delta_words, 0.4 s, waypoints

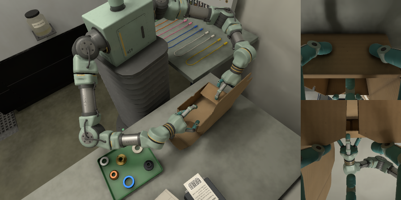R 115 763 457, 72 29 62, -44 -50 75, 73, tips 0 -44 146, 39 23 147, -38 22 146. L 294 815 594, -32 91 -27, 91 21 -36, 72, tips 0 41 142, 37 -20 144, -41 -25 145. Base. Camera 869, -9 80 59, 99 12 0

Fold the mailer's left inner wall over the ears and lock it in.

R down 9 near 1 tipaway 0 open 10t500490500i507498500m500500500 L right 5 down 19 near 6 tipaway 7 tipright 8 close 18t500494498i491504497m509507500 B500500500
